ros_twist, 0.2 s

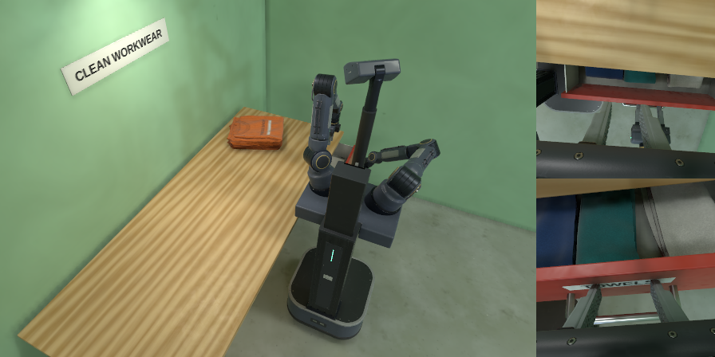R 461 109 743, 0 64 -77, 100 0 0, 60. L 371 224 1013, 0 0 -100, 100 0 0, 34. Base. Camera -1203 -139 2184, 66 32 -68, 42 -91 -1

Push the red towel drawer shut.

right_twist: {linear: {x: 0.000, y: 0.107, z: 0.005}, angular: {x: 0.00, y: 0.00, z: 0.00}}
right_gripper: {position: 0.060}
left_twist: {linear: {x: 0.000, y: 0.000, z: 0.000}, angular: {x: 0.00, y: 0.00, z: 0.00}}
left_gripper: {position: 0.034}
cmd_vel: {linear: {x: 0.000, y: 0.000}, angular: {z: 0.00}}
